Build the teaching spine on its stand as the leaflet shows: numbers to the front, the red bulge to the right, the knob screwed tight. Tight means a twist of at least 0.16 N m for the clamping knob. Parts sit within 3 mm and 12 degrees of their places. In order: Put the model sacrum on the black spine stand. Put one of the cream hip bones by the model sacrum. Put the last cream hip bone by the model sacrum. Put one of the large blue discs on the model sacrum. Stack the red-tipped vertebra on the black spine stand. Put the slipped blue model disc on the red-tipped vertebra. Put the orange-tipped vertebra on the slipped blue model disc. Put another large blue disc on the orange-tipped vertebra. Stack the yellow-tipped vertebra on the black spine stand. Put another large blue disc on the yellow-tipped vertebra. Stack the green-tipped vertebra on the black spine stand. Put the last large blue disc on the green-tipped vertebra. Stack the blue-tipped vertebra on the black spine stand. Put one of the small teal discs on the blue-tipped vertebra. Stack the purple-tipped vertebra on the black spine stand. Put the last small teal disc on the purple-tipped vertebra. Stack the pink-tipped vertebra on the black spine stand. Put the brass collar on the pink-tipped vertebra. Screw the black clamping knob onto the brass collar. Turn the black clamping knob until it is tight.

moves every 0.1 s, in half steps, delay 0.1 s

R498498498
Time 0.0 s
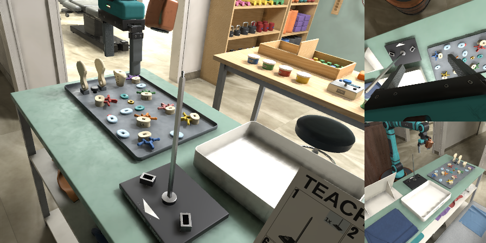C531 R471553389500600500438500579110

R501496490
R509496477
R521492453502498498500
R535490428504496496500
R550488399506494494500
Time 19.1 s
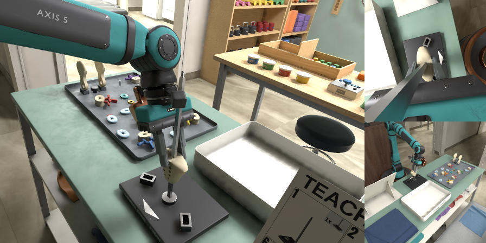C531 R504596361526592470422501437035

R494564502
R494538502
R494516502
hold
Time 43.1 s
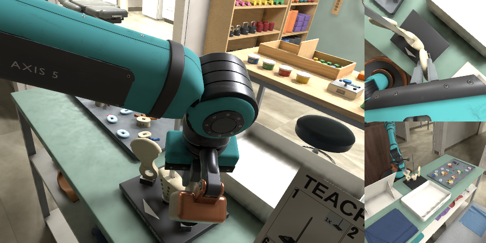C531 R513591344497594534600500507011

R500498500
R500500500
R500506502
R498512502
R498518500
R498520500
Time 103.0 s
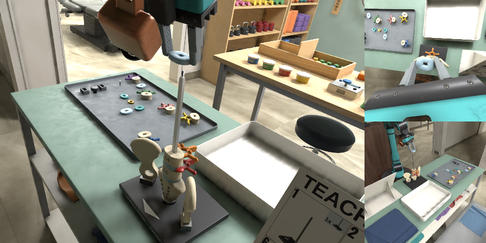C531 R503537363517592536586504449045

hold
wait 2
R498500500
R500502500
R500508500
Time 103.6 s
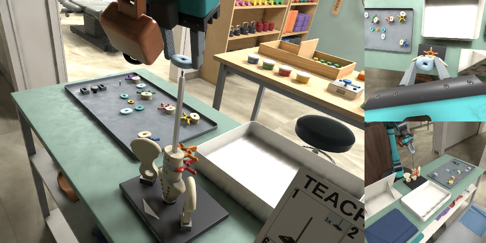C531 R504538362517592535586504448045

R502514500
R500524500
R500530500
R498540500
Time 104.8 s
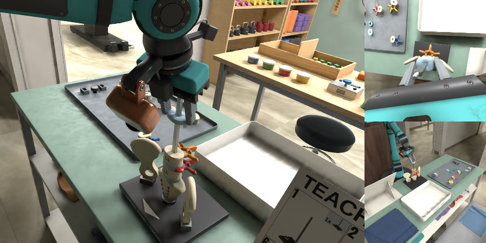C531 R504568362517592535586504448045

R498584498
R498556498
R498532498
R498512498
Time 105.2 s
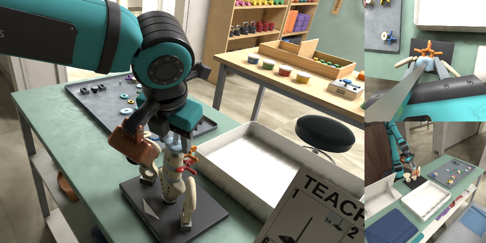C531 R504584362517592535586504448045

hold
R498500500500500500500
hold
hold
R496500500500500500516
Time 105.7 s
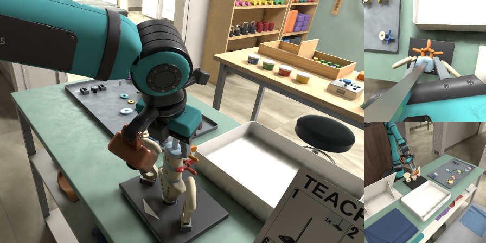C531 R504586362517592535586503448045

hold
hold
hold
R498494498
R498490496502500502500
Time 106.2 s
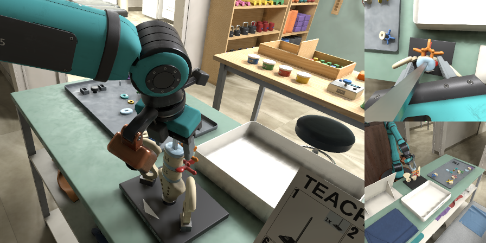C531 R504586362517592535586503448061

R495484490
R488474477502500504500
R482464463502500504500
R469454448502500506500
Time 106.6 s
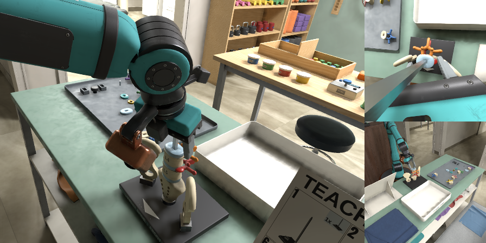C531 R503583360516592536586505448061

R456448443
R441444458498496504500
R429442487494490504500
R424442535490482505500
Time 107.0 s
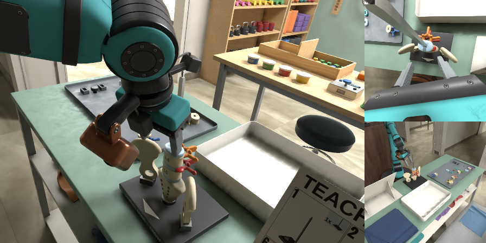C531 R495575351513592537586508449061

R427446577488474505500
R437452614488466503500
R451464635488456503500
R468476648490446501500
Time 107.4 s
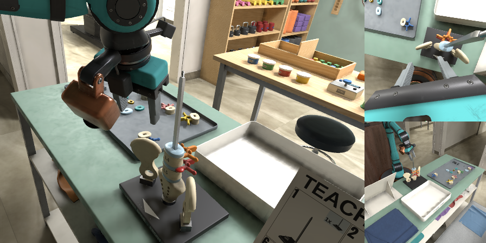C531 R484566365506595532593506463061

R484490653492438501500
R498504656494428498500
R512516656496422498500
R526528653500416498500
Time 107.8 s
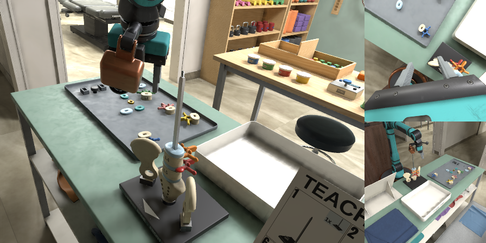C531 R481564387497596527600505493061

R538538646502412498500
R547550639504410500500
R553558633506408500500
R558566626508406501500
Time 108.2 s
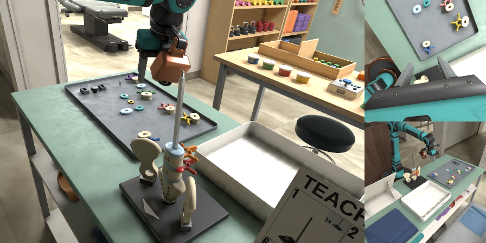C531 R488571415484597521587504549061

R564570618508406503500
R569578610506404506500
R571582606506406506500
R574590597507406508500
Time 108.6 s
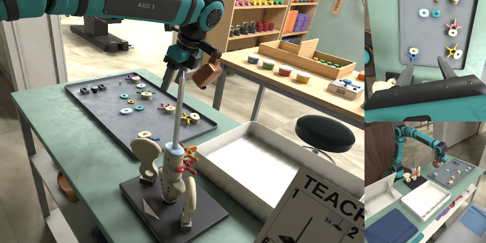C531 R500584436473595511547503588061

R574594589507408510500
R573600579505410510500
R567602572503416510500
R556596556501430508500
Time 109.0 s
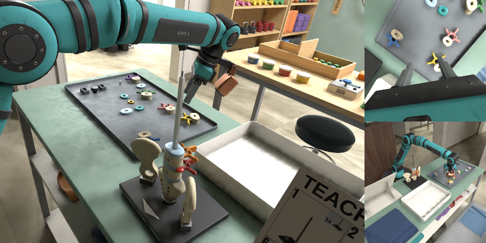C531 R513601451465594497493501600061

R545584543501446508500
R530562524500464504500
R517540513500480502500
R506518504
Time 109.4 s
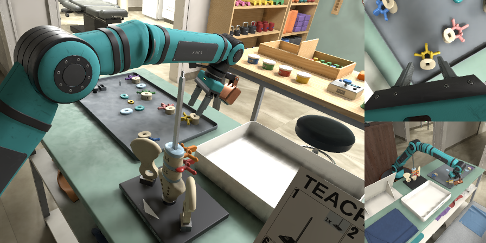C531 R520615459464592485463500593061

R502506500500498500500
hold
hold
hold
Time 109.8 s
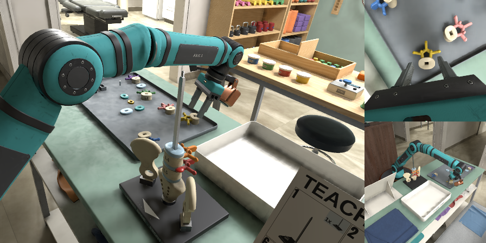C531 R521617459464592484461500592061

R500504500
R500514502500498500500
R502528502
R502536502
R502532500
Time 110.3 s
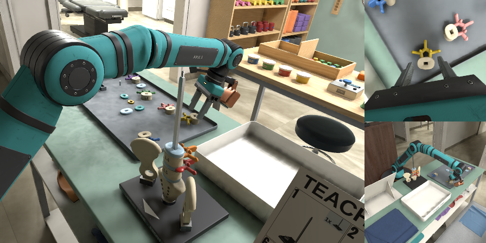C531 R521619460464592484460500592061

R500522498
hold
hold
hold
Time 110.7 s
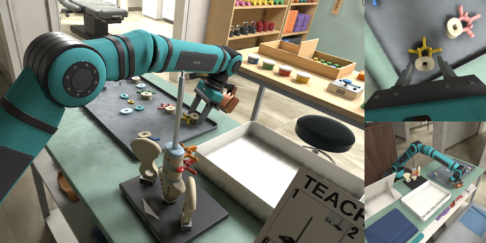C531 R521624460464592484460500592061

R500498498500500500460
R500498498500500500460
R500498498500500500460
R500496498500500500490
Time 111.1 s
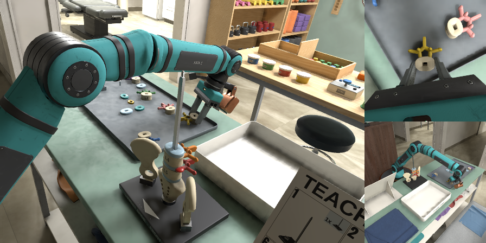C531 R521624460464592484460500592046

R500496498500500500490
R500496498500500500490
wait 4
R498498498
R498496498
R498488498
R500476496500504500500
R497450488502512500500
R494426476502522498500
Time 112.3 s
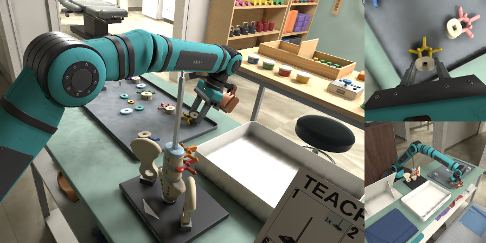C531 R521623460464592484460501592045

R491396460502540498500
R488378445500556496500
R487368431500572496500
R485366421500580496500
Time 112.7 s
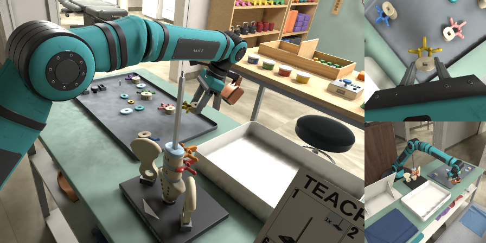C531 R520608454463593492480500598045

R482368413500588496500
R482370407498590498500
R482374403498592498500
R483378399498592498500
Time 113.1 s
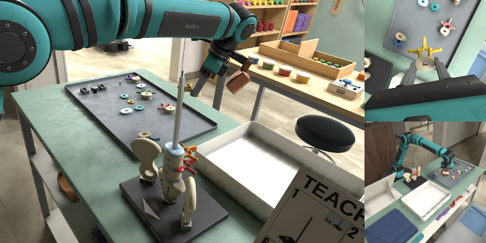C531 R517586440466593510530501595045

R483382395498594498500
R481384391496596498500
R481388387498596500500
R480394383498596500500
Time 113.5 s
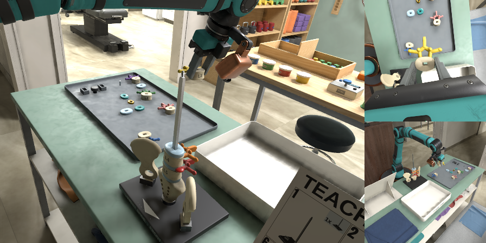C531 R514565423476594525576502565045

R478400379500596500500
R478406373500598502500
R475414369502598502500
R475424361502598500500
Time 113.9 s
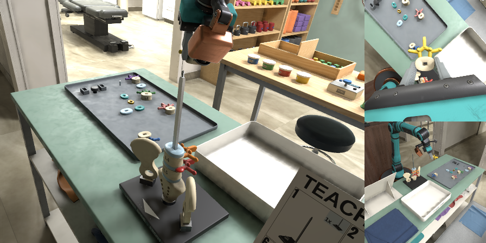C531 R511548402494594534599502512045

R473440357504592500500
R473456357504586498500
R473476369504572498500
R477490389502556498500
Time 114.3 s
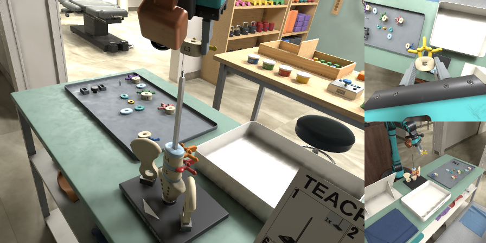C531 R507537378513593535590504458045

R483500421502536498500
R489504451500520500500
R494504474
hold
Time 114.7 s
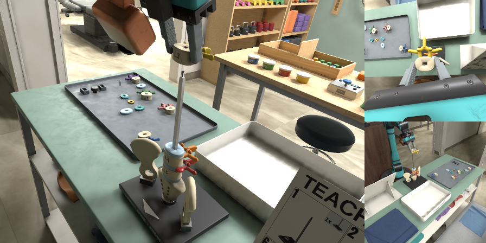C531 R504536363523592532576504435045

hold
hold
R498498500500502498500
R498502500
R500510500
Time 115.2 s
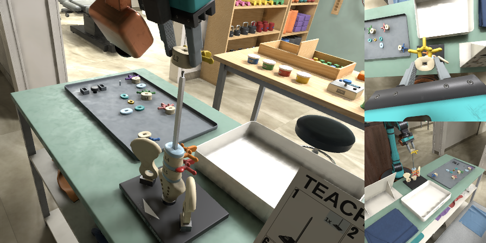C531 R504537361523592531575504434045

R500516500
R500526500
R498536500
R498552500
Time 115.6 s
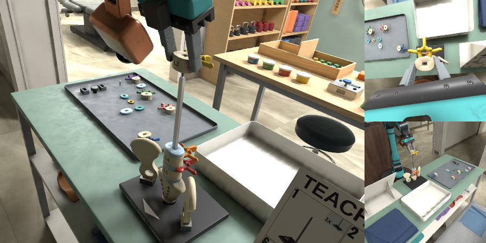C531 R504540362524592531575503434045

R498568500
R498592500
R498610500
R498624500
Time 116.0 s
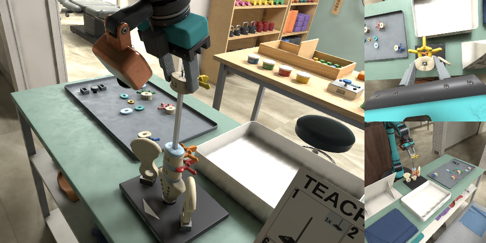C531 R504551362524592531575503434045

R496626498
R496616498
R496598498
R498568500
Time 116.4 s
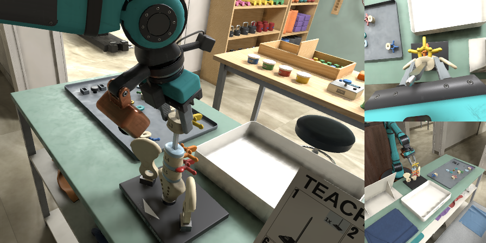C531 R504572362524592531575503433045

R498540500
R498516500
hold
hold
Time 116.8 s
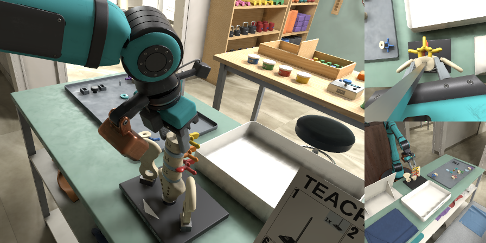C531 R504582362524592531575503433045

hold
R498498500502500502516
hold
R498498498
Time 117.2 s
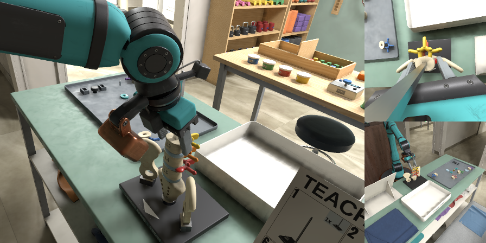C531 R504582362523592531575504434061

hold
R496494496
R494490494
R489480487502500502500
